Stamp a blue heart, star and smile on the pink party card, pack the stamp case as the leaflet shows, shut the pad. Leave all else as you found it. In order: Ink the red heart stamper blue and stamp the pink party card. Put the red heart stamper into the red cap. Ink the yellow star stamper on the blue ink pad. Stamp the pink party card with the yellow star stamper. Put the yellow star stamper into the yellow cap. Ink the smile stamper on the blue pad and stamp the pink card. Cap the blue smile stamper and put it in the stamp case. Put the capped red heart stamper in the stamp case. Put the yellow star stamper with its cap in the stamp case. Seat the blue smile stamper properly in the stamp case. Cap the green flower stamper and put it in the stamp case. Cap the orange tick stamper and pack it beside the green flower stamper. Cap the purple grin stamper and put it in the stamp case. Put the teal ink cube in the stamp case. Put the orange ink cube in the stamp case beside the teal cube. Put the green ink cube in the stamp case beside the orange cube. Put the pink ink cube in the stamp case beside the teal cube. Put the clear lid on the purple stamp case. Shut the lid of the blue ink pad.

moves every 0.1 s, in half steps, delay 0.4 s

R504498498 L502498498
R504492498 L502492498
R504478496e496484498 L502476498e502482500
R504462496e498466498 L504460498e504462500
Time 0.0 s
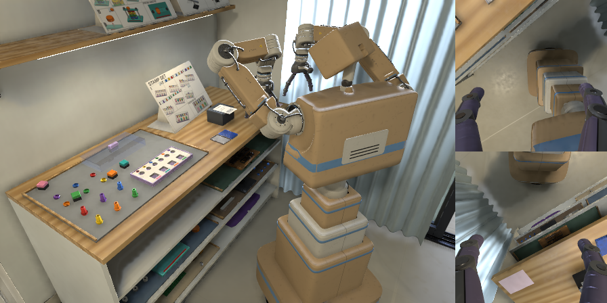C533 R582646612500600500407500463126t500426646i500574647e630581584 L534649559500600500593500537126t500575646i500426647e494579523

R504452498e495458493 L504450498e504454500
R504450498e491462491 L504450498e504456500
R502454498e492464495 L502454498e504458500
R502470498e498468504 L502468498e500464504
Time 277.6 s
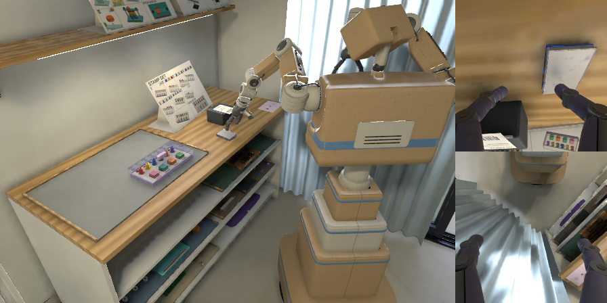C533 R639632615500600500400500497126t500426646i500574647e673568571 L502697621471591529439506421064t500541646i500460646e560594589

L502504498
Lt500501500
hold
Lt500501500
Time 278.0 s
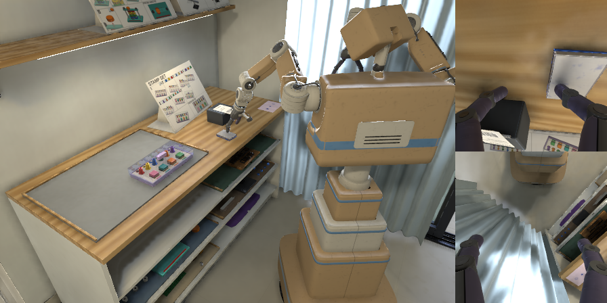C533 R639632615500600500400500497126t500426646i500574647e673568572 L502699621477590537440517422064t500540646i500460646e558596589

L502498498
L502484498
L502466496t500506500i500496500
L507446493t500505500
L509436487i500496500
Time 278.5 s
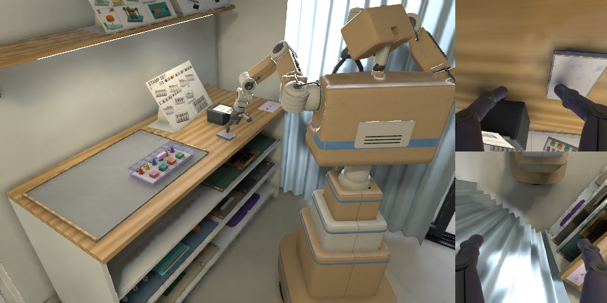C533 R639632615500600500400500497126t500426646i500574647e673568572 L502699621477590537440516422064t500540646i500460646e558596589

L515428473t500513500i500486500
L522420460t500504500i500495500
L527418455t500513500i500486500
L525424456t500509501i500497500
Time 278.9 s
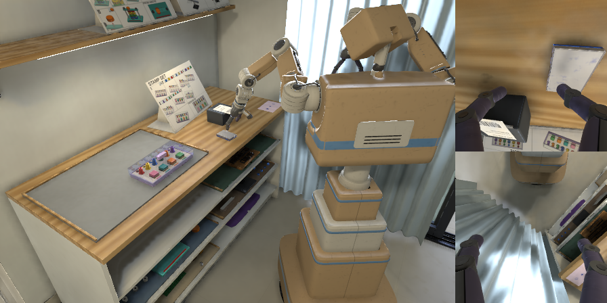C533 R639632615500600500400500497126t500426646i500574647e673568572 L503691620477590537440517422071t500545646i500457646e560589587

L520438466t500514500i500485500
L515456475t500516500i500482500
L507476487t500512500
L503490494
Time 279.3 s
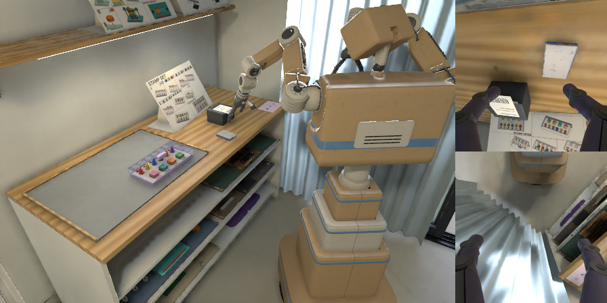C533 R639632615500600500400500497126t500426646i500574647e673568572 L508672611477590538440517422097t500558646i500444647e567575579

Lt500502500
hold
hold
hold
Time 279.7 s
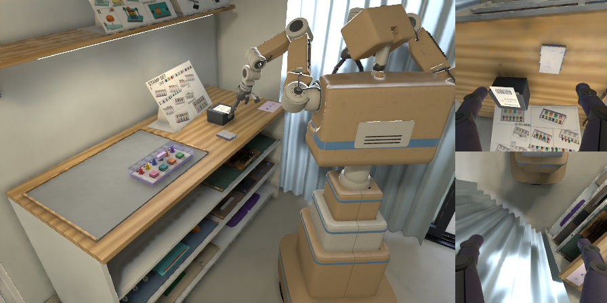C533 R639632615500600500400500497126t500426646i500574647e673568572 L509667608477590537440517422126t500574646i500427647e570571576

hold
hold
hold
hold
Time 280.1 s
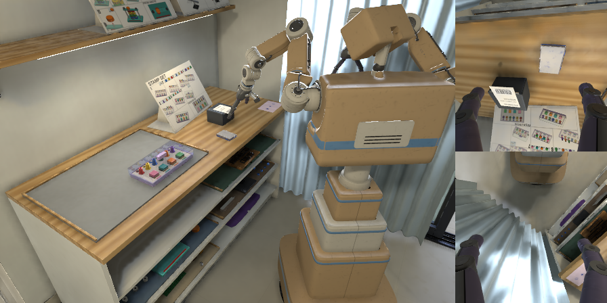C533 R639632615500600500400500497126t500426646i500574647e673568572 L509667608477590537440517422126t500575646i500426647e570571576

hold
hold
hold
hold
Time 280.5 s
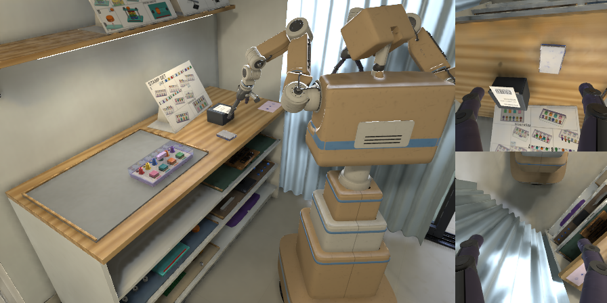C533 R639632615500600500400500497126t500426646i500574647e673568572 L509667608477590537440517422126t500575646i500426647e570571576

hold
hold
hold
hold
